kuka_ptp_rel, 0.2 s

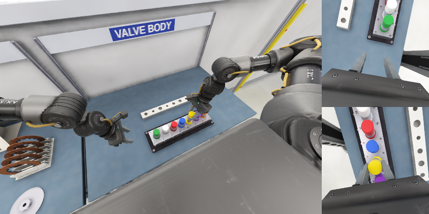R joints 103 69 -121 134 -59 -1 -119, 347 -338 129, 0 28 -96, 100 0 0, 35. L joints 96 18 -110 129 -49 -14 -76, 369 23 144, 0 -40 -92, -100 1 0, 51. Torso joints 827. Base. Camera 116 -32 654, 54 -26 -80, -43 -90 0

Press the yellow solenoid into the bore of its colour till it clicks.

R: PTP_REL {A1 -0.18, A2 0.12, A3 -0.06, A4 0.10, A5 0.12, A6 -0.26, A7 -0.11}
R: GRIP(0.0)
L: PTP_REL {A1 0.06, A2 -0.08, A3 0.01, A4 0.20, A5 -0.05, A6 -0.15, A7 0.23}
